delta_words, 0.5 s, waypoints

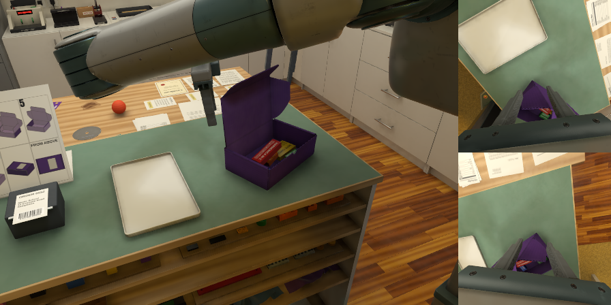R 149 457 1131, -11 99 -12, 99 11 3, 64. L -64 460 901, 11 99 11, -4 -11 99, 64. Base. Camera 662, -2 55 84, 100 3 0

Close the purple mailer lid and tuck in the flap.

R left 21 down 16 near 63 ccw 1 L right 58 down 13 away 18 ccw 1
